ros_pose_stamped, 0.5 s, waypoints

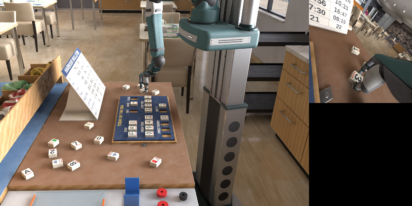R 234 -384 822, 4 1 -100, 32 -95 0, 15, tips 15 26 125, 15 68 125, 6 43 74. Base. Camera 635 1239 1540, -25 -86 -44, -96 27 2
pose: {position: {x: 0.2338, y: -0.3844, z: 0.8218}, orientation: {x: -0.986, y: -0.163, z: -0.020, w: 0.004}}
gripper: {position: 0.0150}
thumb: {thumb_x: 0.0154, thumb_y: 0.0256, thumb_z: 0.1247}
index: {index_x: 0.0151, index_y: 0.0680, index_z: 0.1254}
middle: {middle_x: 0.0063, middle_y: 0.0431, middle_z: 0.0744}
base: {forward: 0.0000, left: 0.0000, turn_left: 0.000}

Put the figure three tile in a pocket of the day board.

pose: {position: {x: 0.2343, y: -0.3834, z: 0.8207}, orientation: {x: -0.932, y: -0.344, z: 0.103, w: -0.044}}
gripper: {position: 0.0000}
thumb: {thumb_x: 0.0154, thumb_y: 0.0305, thumb_z: 0.1235}
index: {index_x: 0.0154, index_y: 0.0631, index_z: 0.1242}
middle: {middle_x: 0.0063, middle_y: 0.0432, middle_z: 0.0692}
